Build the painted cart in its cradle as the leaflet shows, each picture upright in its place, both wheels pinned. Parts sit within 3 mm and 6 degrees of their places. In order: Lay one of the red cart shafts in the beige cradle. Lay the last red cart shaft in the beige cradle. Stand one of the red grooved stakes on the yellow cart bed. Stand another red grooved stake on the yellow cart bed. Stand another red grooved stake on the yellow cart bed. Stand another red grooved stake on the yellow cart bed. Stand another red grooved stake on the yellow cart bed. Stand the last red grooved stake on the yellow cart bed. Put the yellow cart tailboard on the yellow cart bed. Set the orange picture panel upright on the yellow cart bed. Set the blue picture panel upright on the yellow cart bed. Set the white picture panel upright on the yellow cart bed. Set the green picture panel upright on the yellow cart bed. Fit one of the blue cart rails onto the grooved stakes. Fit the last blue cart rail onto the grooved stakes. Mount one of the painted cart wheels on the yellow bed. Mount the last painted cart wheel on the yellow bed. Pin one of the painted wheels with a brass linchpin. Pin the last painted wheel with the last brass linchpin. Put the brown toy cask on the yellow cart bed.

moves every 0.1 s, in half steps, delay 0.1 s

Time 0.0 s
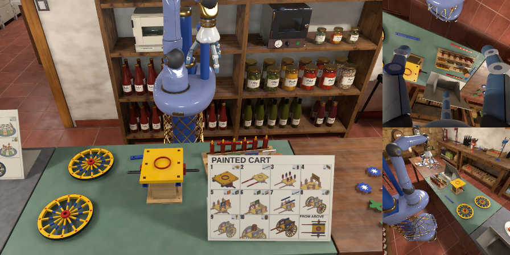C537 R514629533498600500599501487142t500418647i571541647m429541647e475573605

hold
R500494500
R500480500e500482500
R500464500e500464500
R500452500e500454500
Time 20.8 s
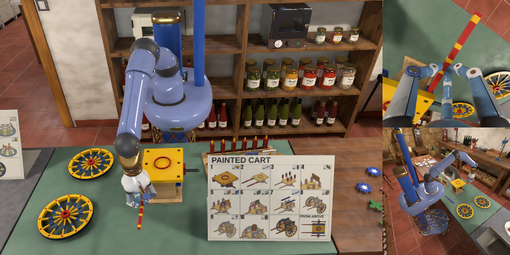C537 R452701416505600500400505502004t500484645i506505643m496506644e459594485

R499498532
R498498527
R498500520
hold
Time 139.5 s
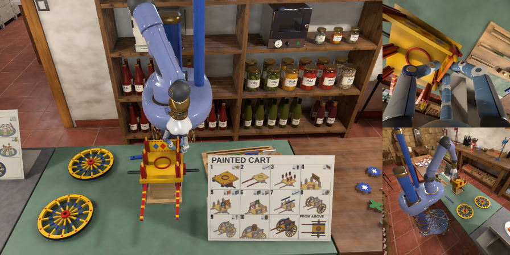C537 R485684466494600503600506501024t500479647i517510646m483510646e456568515

R526466500500510500500
R550482504499522498500
R571506505497532499500
R585520503497536499500
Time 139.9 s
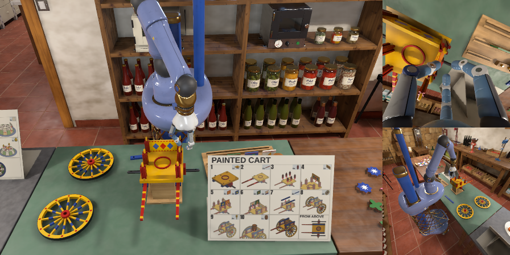C537 R494681465494600502599506487028t500476648i518510647m483511646e460567515

R590526505499538498500
R597538512500540496500t500518496
R603544518500542493500t500535494
R608546525497546488500t500551493
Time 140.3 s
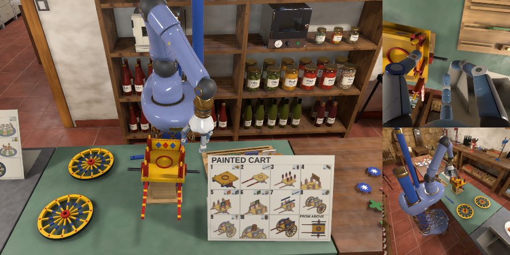C537 R506684464489599503593512464062t500424647i518510647m482511646e470570508

R508500502500500500500t500572492i503502501m496502501 B500500500
R493494500500496500500t500567495i519511500m480511500 B500500500
R491494494t500571494i519511500
Rt500561491
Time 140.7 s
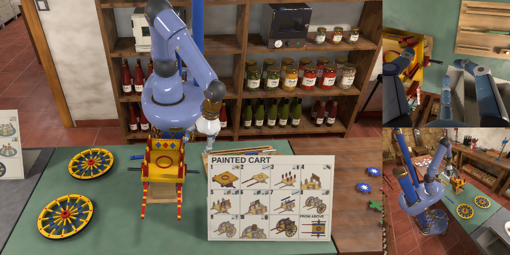C537 R506684466484599505593517468075t500433648i530517647m469518647e471571507

Rt500554489
Rt500552489m498501500
R526504493
R524504492t500552489
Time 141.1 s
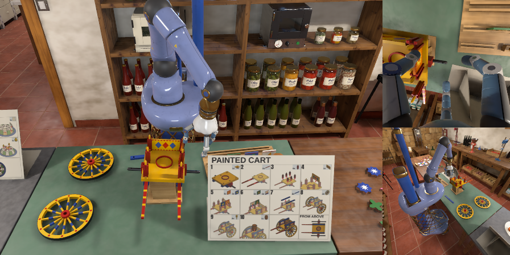C537 R505684465484599505592517464083t500437647i537521647m463521646e471571507

R524504492
R524504492
R525504494
R523504495
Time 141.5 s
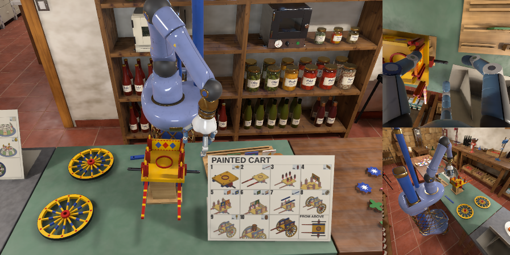C537 R504684465484599505591516463082t500439647i537521647m463521646e471570508

R522504493
R522504493
R520504494
hold
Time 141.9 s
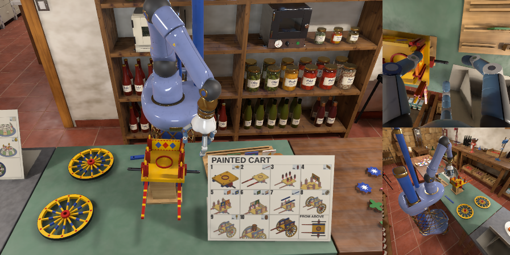C537 R504684466485599504592516463080t500442647i537521647m463521646e470570509

Rt500547489
hold
Rt500547489
hold
hold
hold
hold
hold
hold
hold
hold
hold
hold
Rt500547488
hold
hold
hold
hold
hold
Rt500547488
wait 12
Rt500548487
hold
hold
hold
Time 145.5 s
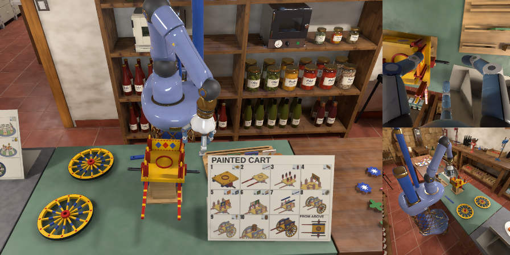C537 R503684466485599504592516463079t500443646i537521647m463521646e470570509

hold
hold
hold
hold
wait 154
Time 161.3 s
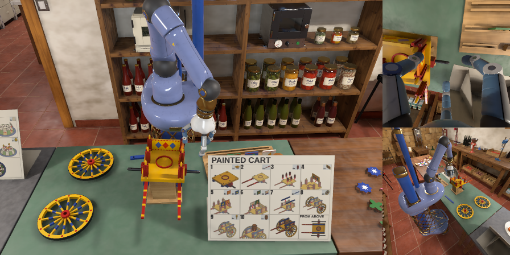C537 R503684466485599504592516463079t500443646i537521647m463521646e470570509

hold
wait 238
Rt500538491i509506500m490505500
R526504493t500533494i514508500m486508500
Rt500533494
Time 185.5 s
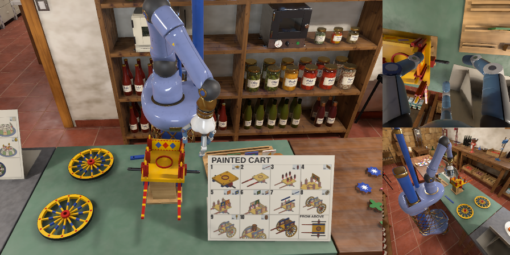C537 R504684465485599504592516463095t500441646i546527647m454526647e470570509

Rt500534495
Rt500535495
Rt500535496
Rt500534496
R516502495
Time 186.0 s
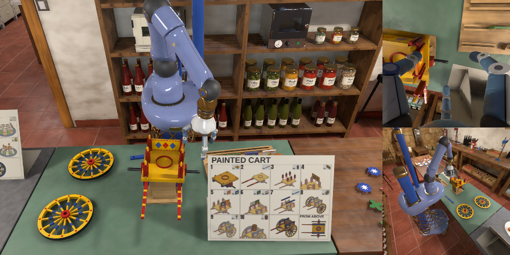C537 R504684465485599504592515463103t500439646i551529647m449529646e470570509

R514502496
R511500495t500534496
R510498496
R510496496t500532496
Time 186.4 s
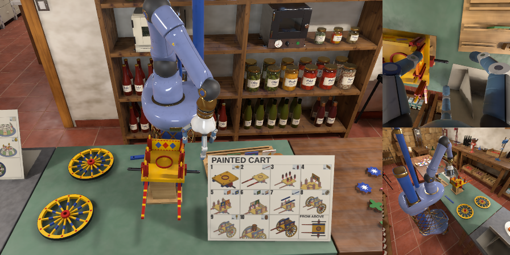C537 R503683465486599504592515463101t500442647i551529647m449529646e469570509

R510496496t500531496
R507496496t500529496
R507494496
R502494499t500503500
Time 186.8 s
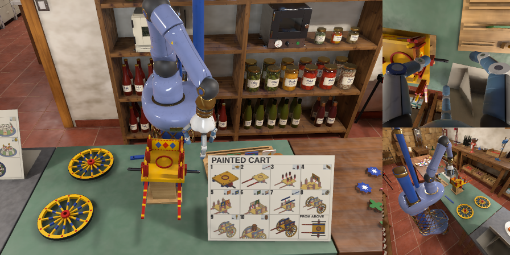C537 R504682465487599503592513463083t500468644i551529647m449529646e469569510

R496488500t500478503
R497480502t500474503
R501472502t500481501
R500464500t500491500
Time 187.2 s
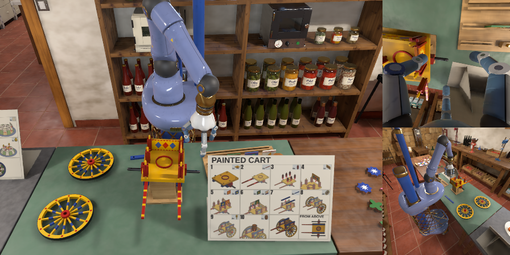C537 R504678465487599503592513462099t500445647i551529647m449529646e469567513

R499468498
R499482498
Rt500499500
hold
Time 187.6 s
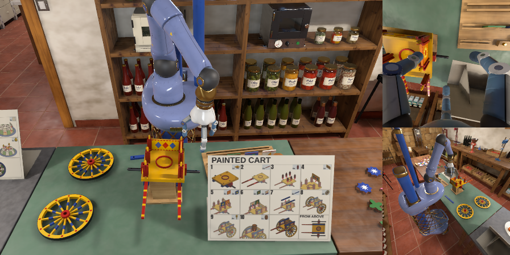C537 R504674465488599503592513462101t500441647i551529647m449529646e468566515

hold
hold
R487478494500496500500t500503500i498499500m502499500
R471456488501492497500t500505500i496498500m505497500
R445448476501486494500
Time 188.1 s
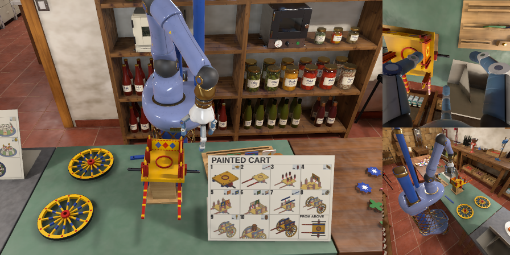C537 R501669463488599503593512465098t500443647i550528647m451528646e467565518

R424456465500480493500i496498500m505497500
R410466458500476493500t500502500i496498500m505497500
R405478458500474493500i496498500m505497500
R405496458499474494500t500502500i496498500m505498500
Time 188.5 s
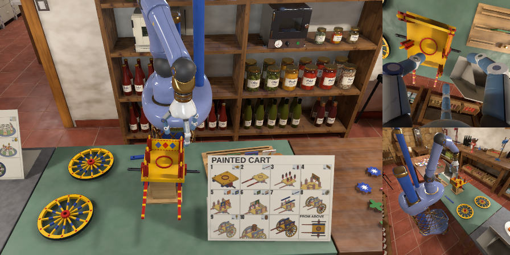C537 R480662455494600501598506483087t500447647i545526647m457524646e460563523

R406516460499474494500t500503500i496497500m504498500
R416542463500476496500t500504500i496497500m504498500e449522468
R429566466498480497500t500504500i496497500m504497500e447530457
R452582476499486498500t500505500i496498500m504497500
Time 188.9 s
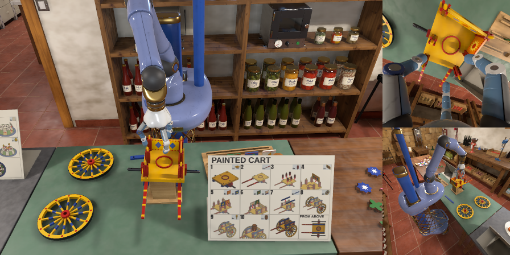C537 R465670448498600500600502498078t500450647i541523647m461523646e450568517

R474588488499492498500t500505500i496498500m504497500
R491580496t500505500i495498500m504498500
R499564498t500505500i495498500m504498500
R502536499t500505500i495497500m504498500
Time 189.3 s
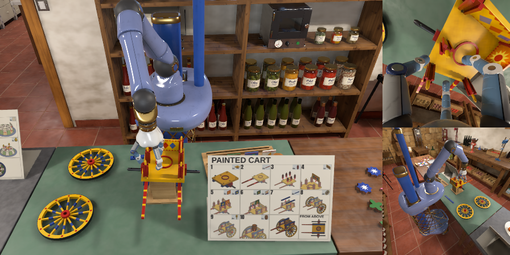C537 R461687447499600500600501502067t500456647i536521647m466520646e445574508

Rt500505500i495497500m504498500
Rt500506500i495497500m504498500
Rt500506500i495497500m504498500
Rt500506500i495497500m504498500
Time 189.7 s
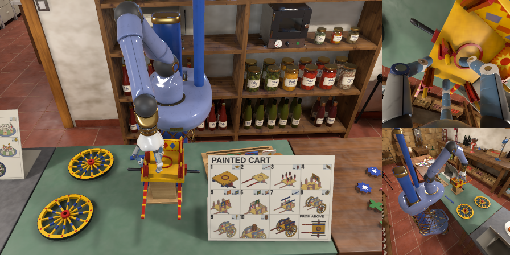C537 R461688446499600500600501502054t500464647i530517647m470517646e445575508

Rt500506500i495497500m504498500
Rt500506500i495497500m504498500
Rt500506500i495497500m504498500
Rt500506500i495497500m504498500
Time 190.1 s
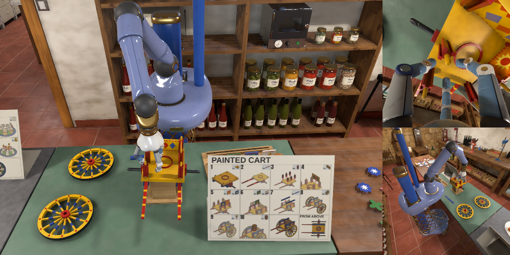C537 R461688447499600500600501502043t500470647i525514647m474515646e445575508

Rt500506500i495497500m504498500
Rt500506500i495497500m504497500
Rt500506500i495497500m504497500
Rt500506500i495497500m504497500
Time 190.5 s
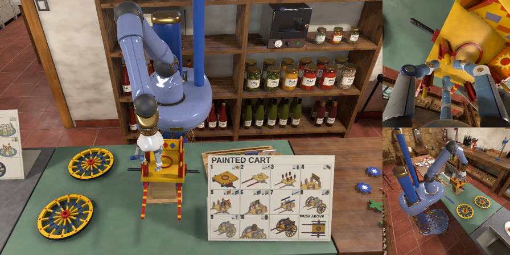C537 R461688447499600500600501502028t500479647i518511647m479512646e445575508

Rt500506500i495497500m504498500
Rt500506500i495497500m504498500
Rt500506500i495497500m504498500
Rt500506500i495497500m504498500
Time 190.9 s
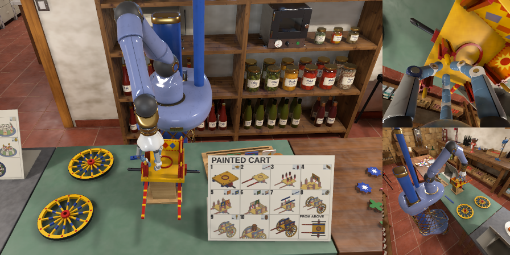C537 R461688447499600500600501502016t500486647i513508647m484509647e445575508

Rt500506500i495497500m504498500
Rt500506499i495497499m504498500
Rt500506499i495497499m504497500
Rt500505500i495497500m504497500
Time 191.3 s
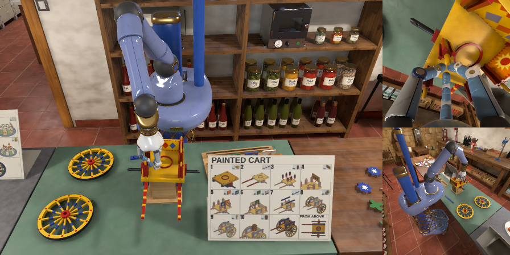C537 R461688447499600500600501502005t500492646i508505647m487507647e445575508

R500502500t500504500i496497500m504497500
R502510499m505498500
R503520501m505498500
R501520502m505497499
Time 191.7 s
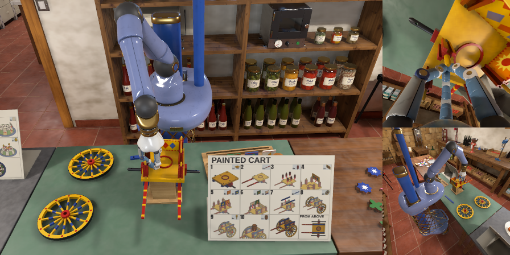C537 R462690446499600500600501502000t500494648i507505648m491505647e445576506

R498516501t500503498i495497497m503498498
R497512499t500511494i486491491m511493492
R496510498t500520488i475485481m522487483
R494508499t500528480i466480468m531482471
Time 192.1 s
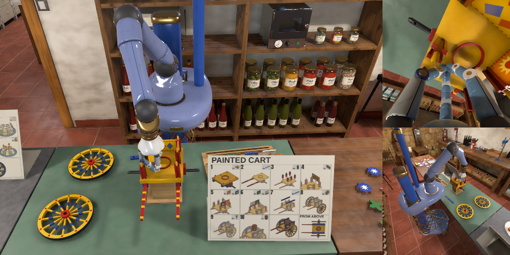C537 R461693446499600500600501502000t500495647i505504647m493504646e444577505

R494506499t500528480i467479468m531482472
R494508499
R494510499i468479469
R494510499
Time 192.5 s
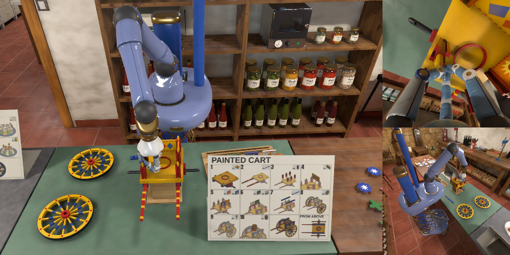C537 R461694446499600500600501502000t500496646i504505647m494504646e444577505

hold
hold
R494482499t500526481i469479470m530483473
R494452499t500515488i479485481m520488483
R502420499498502501500t500496497i499497495m502499496
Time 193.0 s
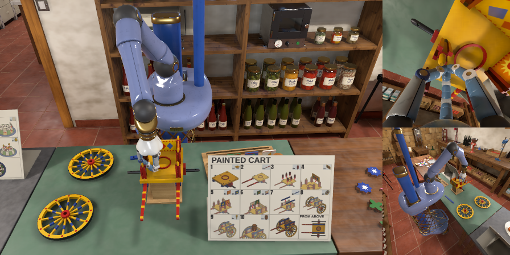C537 R460689446499600500600501502000t500496646i504505647m494504646e444575507

R511404503498504501500t500485500i513505500m489506501
R530408514500512500500t500485501i513507501m488507502
R553424528502522499500
R575458540502530499500
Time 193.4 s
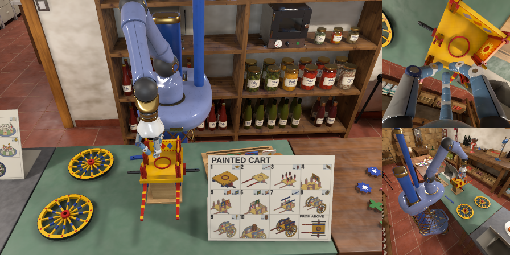C537 R466671449498600499600502493022t500480646i516509647m484509646e451567518

R587490545502536499500
R591510547502538499500
R589518548502538499500
R589518548500536500500
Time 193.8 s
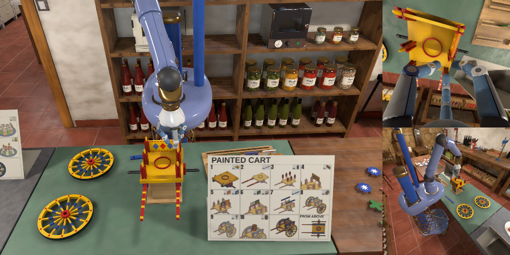C537 R485671458498600500594502466026t500479647i518511647m482510647e460564521

R590518545500536500500
R590522542502538499500
R590528542501538497500
R587530540501536497500
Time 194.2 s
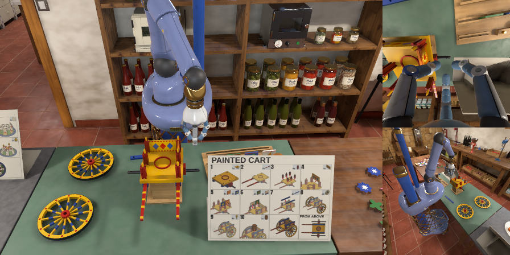C537 R504676467498600500581502442026t500479647i518511647m482510647e468564520

R585532541502536499500
R585534541500538500500
R584534544499538498500
R588542546499538498500
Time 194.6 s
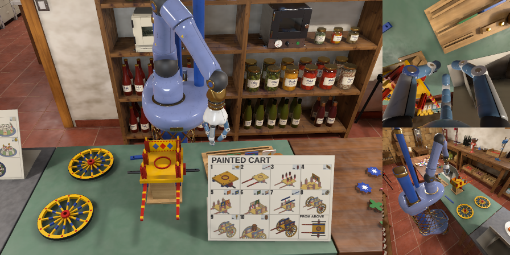C537 R525685477498600501560502420026t500479647i518511647m482510647e478566516

R588552546501536497500e560528472
R589552543501536497500e564532474
R585546541499536498500
R581546543499536498500
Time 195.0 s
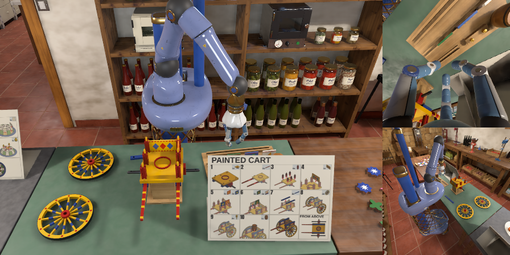C537 R542694484498600501540502408026t500479647i518511647m482510647e492573510

R580548544499536498500
R574550543499534498500
R568552537499530498500
R545554523499520498500
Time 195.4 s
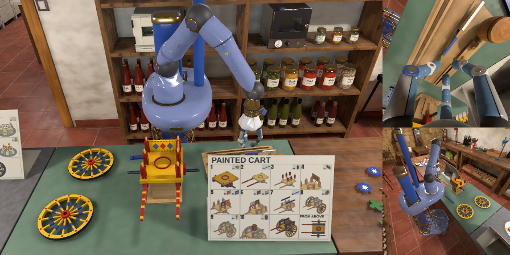C537 R558705493498600501516502401026t500479647i518511647m482510647e509581510

R522552509
R506534501501502497500
hold
R500500500500500500500
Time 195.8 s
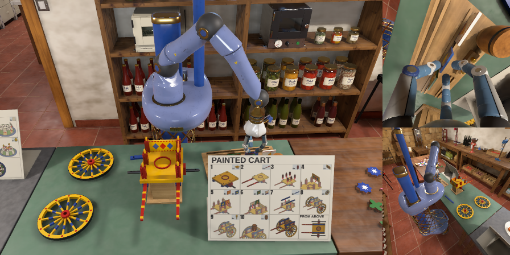C537 R561713494499600502512502401026t500479647i518511647m482510647e514586509

R500498500
hold
hold
hold
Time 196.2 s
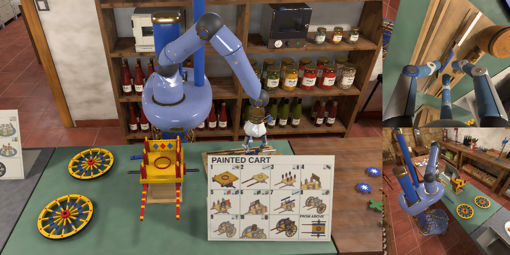C537 R561713494499600502512502401026t500479647i518511647m482510647e514586509

R500514500
R502528499
R502528499
R500520500
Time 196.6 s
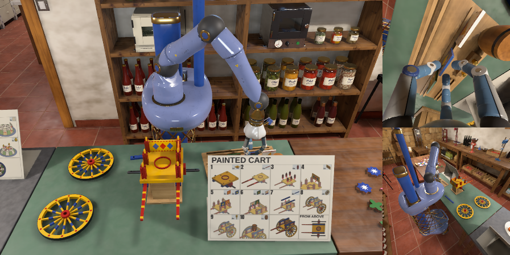C537 R561717493499600502512502401026t500479647i518511647m482510647e516588508

R497516499
R497514499
R500508500
R500502500
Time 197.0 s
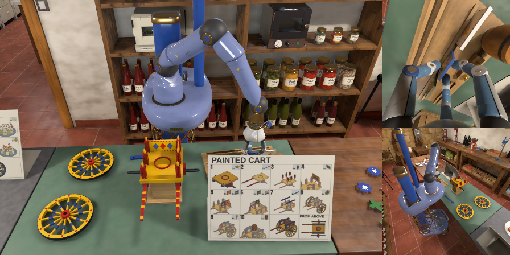C537 R561720493499600502512502401026t500479647i518511647m482510647e517590508

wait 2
Rt500505500i495497499m505498500
hold
Rt500505500i495497500m505497500
Rt500505500i496497500m505497500
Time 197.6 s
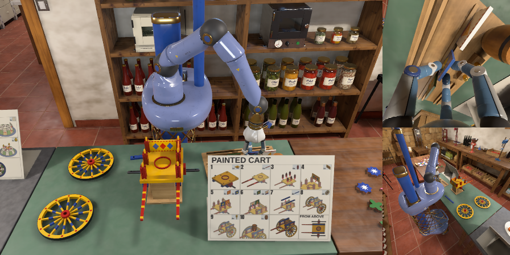C537 R561720493499600502512502401016t500483647i514508646m486508647e517590508

Rt500505500i496497500m505497500
Rt500505500i495497500m505497500
Rt500501500i495497500m505497500
Rt500499499i495497499m501499499
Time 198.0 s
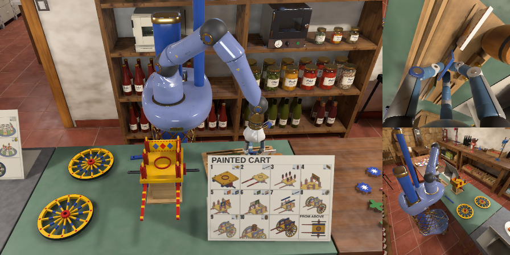C537 R561720493499600502512502401009t500487647i510506647m490506648e517590508

Ri494496499
Rt500506498i496497498m505496497
R499500498t500512495i490493493m513492493
Rt500517492i484490487m519489488
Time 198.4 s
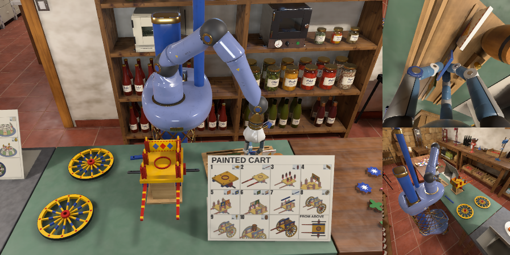C537 R561720493499600502512502401005t500486647i506505647m492505646e517590508

R501492497t500517491i482488486m519488487
R502480499i483489487
R500468500
R500460500
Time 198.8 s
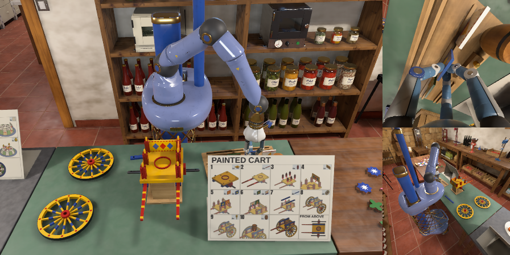C537 R561717493499600501512502401001t500488646i505504646m494504646e516588508

R500466500
R501482502
hold
hold
